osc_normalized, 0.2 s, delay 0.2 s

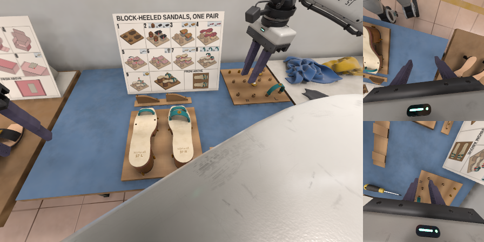R 367 -466 142, 0 0 -100, 96 -28 0, 36. L 456 202 158, 0 0 -100, 7 100 0, 76. Head -31 55. Camera 132 -38 462, 49 -30 -82, -52 -85 0

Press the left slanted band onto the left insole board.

[-0.084, -0.241, -0.030, 0.000, 0.000, 0.000, 0.44, 0.000, 0.000, 0.000, 0.000, 0.000, 0.000, -0.19, 0.000, 0.000]
